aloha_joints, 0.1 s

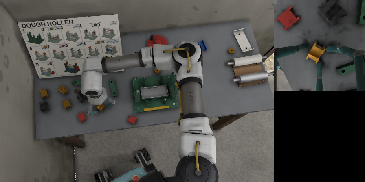R joints 82 34 -100 99 -101 76 -49, 467 -66 13, 0 0 -100, 43 -90 0, 49, tips 0 -40 199, 23 13 200, -23 13 200. Torso joints 371. Base. Camera 108 -70 1179, 28 -14 -95, -46 -89 0
[1.424, 0.597, -1.740, 1.723, -1.763, 1.332, -0.849, 0.28, 0.000, -0.040, 0.199, 0.023, 0.013, 0.200, -0.023, 0.013, 0.200, 0.371, 0.000, 0.000, 0.000]

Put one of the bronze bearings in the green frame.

[1.426, 0.599, -1.739, 1.728, -1.762, 1.334, -0.847, 0.28, 0.000, -0.040, 0.199, 0.023, 0.013, 0.200, -0.023, 0.013, 0.200, 0.371, 0.000, 0.000, 0.000]
